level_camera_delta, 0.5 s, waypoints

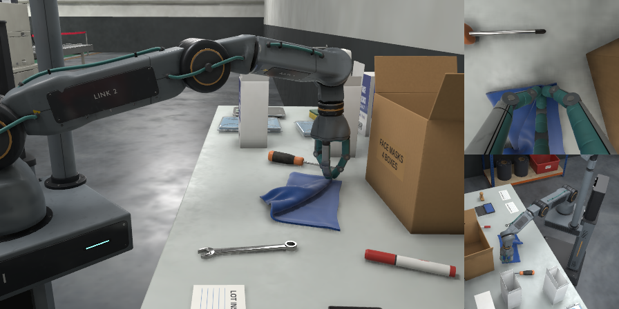R 242 353 968, 7 100 3, 55 -1 -83, 1, tips 0 -8 148, 8 5 148, -8 4 148. Camera 380, 0 30 95, 100 0 0

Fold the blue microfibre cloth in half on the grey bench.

R500500500500500500525t500488499i510506498m490506498
